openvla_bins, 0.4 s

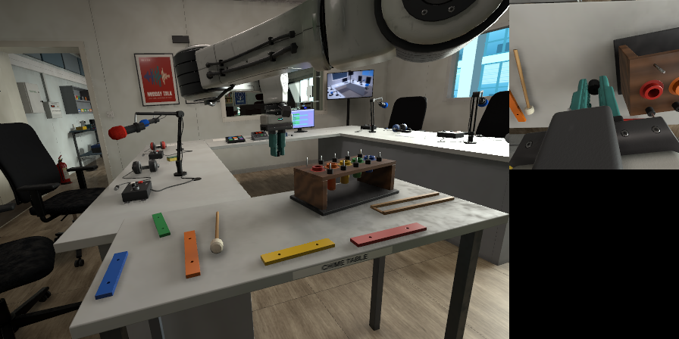R 76 -58 815, 6 97 25, 90 -16 41, 17. Base. Camera 340, -6 -97 -25

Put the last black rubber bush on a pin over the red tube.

192 113 148 128 128 128 0 128 128 128
